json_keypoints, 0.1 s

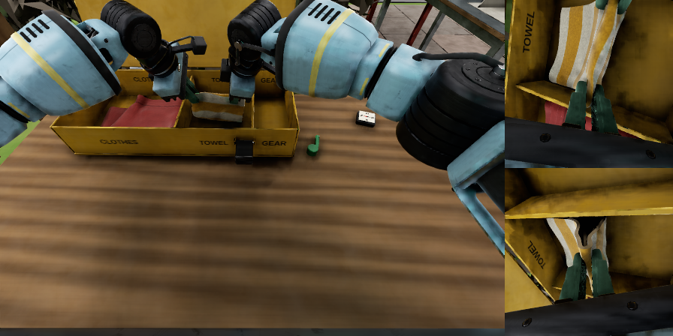R 702 46 108, 41 24 -88, -91 1 -42, 9. L 704 150 109, 41 -25 -88, -91 0 -42, 8. Base. Head 0 52. Camera 209 0 442, 62 0 -79, 0 -100 0
{"right": {"points": [652.9, 17.2, 213.8, 715.2, 46.1, 114.3, 689.0, 46.3, 102.1]}, "left": {"points": [655.0, 179.4, 214.4, 690.9, 149.8, 102.9, 716.6, 149.8, 114.8]}, "base": [0.0, 0.0, 0.000], "head": [0.001, 0.906]}

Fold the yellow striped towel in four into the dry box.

{"right": {"points": [646.6, 16.9, 204.3, 698.0, 45.4, 99.0, 674.5, 45.6, 90.5]}, "left": {"points": [648.9, 178.3, 204.6, 677.3, 149.7, 90.9, 700.3, 149.6, 99.3]}, "base": [-0.1, 0.0, 0.000]}
